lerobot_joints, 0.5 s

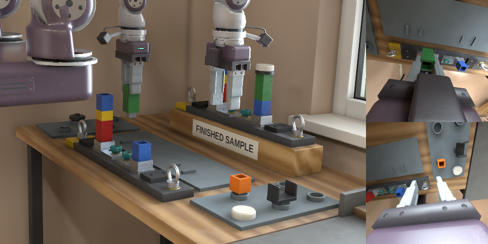R joints 11 20 23 108 1 29 -11, 405 -251 207, 0 1 -100, -1 -100 -1, 48. L joints -18 11 40 103 -2 25 17, 371 92 184, 0 1 -100, -4 -100 -1, 32. Torso joints 766. Base. Camera -398 -1258 448, 56 80 -22, 83 -56 4
{"right_j1.pos": 10.6, "right_j2.pos": 19.9, "right_j3.pos": 23.1, "right_j4.pos": 107.7, "right_j5.pos": 1.2, "right_j6.pos": 29.5, "right_j7.pos": -11.3, "right_grip.pos": 51, "left_j1.pos": -17.8, "left_j2.pos": 11.0, "left_j3.pos": 40.1, "left_j4.pos": 103.4, "left_j5.pos": -1.8, "left_j6.pos": 25.3, "left_j7.pos": 17.0, "left_grip.pos": 34, "t1.pos": 766.0, "forward.pos": 0.0, "left.pos": 0.0, "turn_left.pos": 0.0}

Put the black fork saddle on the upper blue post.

{"right_j1.pos": 25.8, "right_j2.pos": 33.8, "right_j3.pos": 19.8, "right_j4.pos": 91.8, "right_j5.pos": -0.2, "right_j6.pos": 34.4, "right_j7.pos": -25.2, "right_grip.pos": 51, "left_j1.pos": -40.0, "left_j2.pos": 14.2, "left_j3.pos": 38.6, "left_j4.pos": 99.9, "left_j5.pos": 0.2, "left_j6.pos": 27.5, "left_j7.pos": 38.3, "left_grip.pos": 0, "t1.pos": 766.0, "forward.pos": 0.1, "left.pos": -0.1, "turn_left.pos": 0.0}
